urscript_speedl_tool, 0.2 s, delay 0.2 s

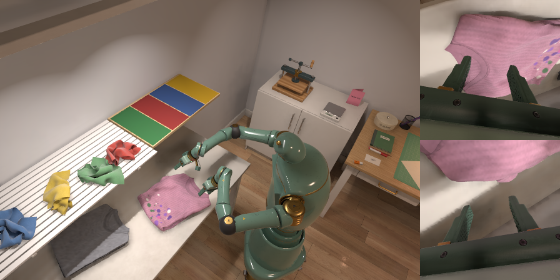R -78 1418 1184, -58 81 4, -58 -38 -72, 59. L 80 1420 995, -44 90 3, -79 -37 -49, 58. Base. Camera 2302, 5 70 71, 100 -8 0

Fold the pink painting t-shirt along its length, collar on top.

speedl(in_tool([0.031, -0.047, -0.018, -0.01, 0.10, -0.12]), a=5) # right
rq_move(110) # right
speedl(in_tool([0.020, -0.064, -0.005, 0.01, 0.11, 0.12]), a=5) # left
rq_move(110) # left
set_base([0.000, 0.000, 0.00])
